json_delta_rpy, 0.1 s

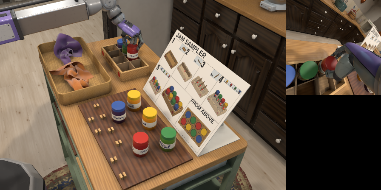R 815 -312 117, 0 0 -100, 50 -86 0, 45, tips 16 15 122, 24 75 123, 6 75 123, -8 29 64, -17 31 56. Base. Camera 14 -1176 769, 55 55 -63, 71 -70 2

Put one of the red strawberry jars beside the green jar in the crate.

{"arm": {"position": {"x": 0.0, "y": 0.5, "z": -9.0}, "grip": 0.32}}
